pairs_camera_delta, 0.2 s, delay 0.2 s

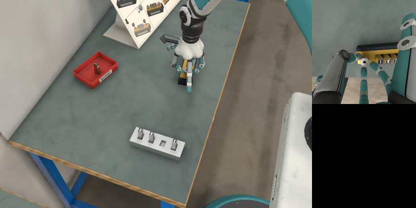R 119 -136 1180, 0 60 80, 96 -24 18, 33, tips 0 -24 147, 112 -36 130, 15 19 148, -14 19 148, -113 -37 129. Base. Camera 1783, 0 -61 -80

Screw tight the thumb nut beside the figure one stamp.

position x=+0 y=+0 z=-1 rotation rx=-0.2 ry=-27.9 rz=-36.7 grip=-1 thumb thumb_x=+0 thumb_y=+1 thumb_z=+0 index index_x=+0 index_y=+0 index_z=+0 middle middle_x=-1 middle_y=+0 middle_z=-1 ring ring_x=+0 ring_y=+0 ring_z=-1 little little_x=+0 little_y=+0 little_z=+0 | base forward=+0 left=+0 turn_left=+0.0
